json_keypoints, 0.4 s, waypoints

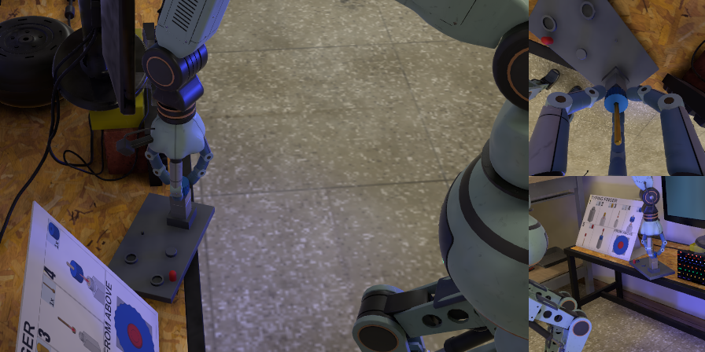R 474 -106 102, 3 0 -100, 25 -97 1, 32, tips 0 -25 146, 18 12 146, -20 14 146. Camera 87 908 1102, 17 -72 -67, -97 -25 2
{"arm": {"points": [470.1, -105.4, 222.0, 467.4, -80.8, 101.7, 480.5, -130.7, 102.3], "thumb": [0.0, -24.9, 146.5], "index": [18.3, 12.3, 145.6], "middle": [-19.9, 14.1, 146.3]}}

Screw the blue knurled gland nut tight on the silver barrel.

{"arm": {"points": [470.8, -104.6, 221.6, 449.7, -92.0, 100.8, 499.8, -118.8, 102.6], "thumb": [0.0, -26.7, 146.5], "index": [22.2, 13.6, 146.6], "middle": [-22.9, 14.5, 146.4]}}
